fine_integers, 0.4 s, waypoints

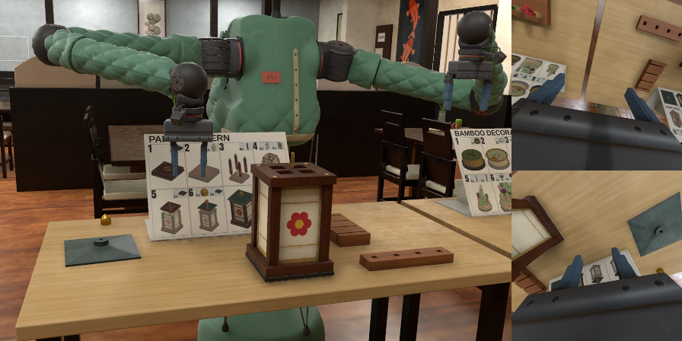R 698 -428 215, 1 0 -100, -23 -97 -1, 53. L 687 344 366, 0 0 -100, 0 -100 0, 110. Base. Camera 1858 -632 473, -93 30 -21, 30 95 3
69811,-42784,21497,-31157,3610,-76,5306,68681,34444,36622,31414,-15,-35,11000,0,0,0

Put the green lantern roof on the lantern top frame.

65910,-50601,16191,-31120,4087,53,5306,68713,34387,36692,31423,-12,-34,11000,2,0,-2
